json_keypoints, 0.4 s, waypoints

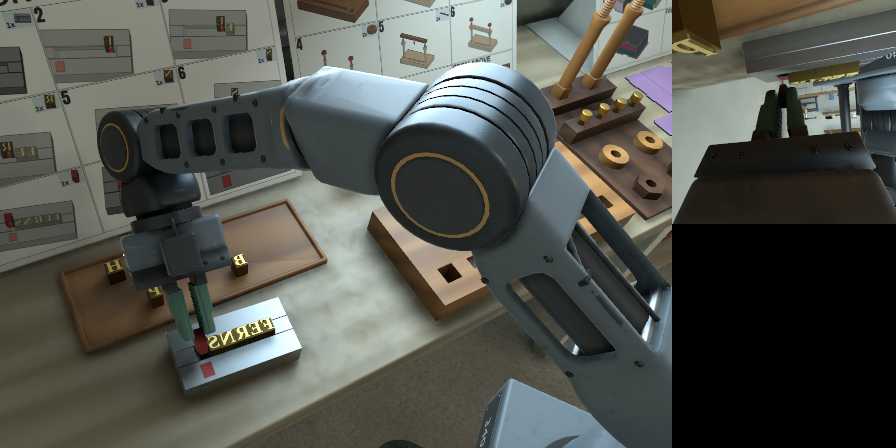R 509 20 845, -58 50 -64, -66 -75 0, 10. Camera 332 273 1389, 14 -63 -76, -91 -39 15
{"arm": {"points": [578.9, -40.7, 921.8, 519.4, 31.1, 844.7, 499.5, 8.1, 844.7]}}

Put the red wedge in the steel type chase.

{"arm": {"points": [578.7, -40.8, 912.3, 518.4, 29.9, 835.2, 500.4, 9.2, 835.2]}}
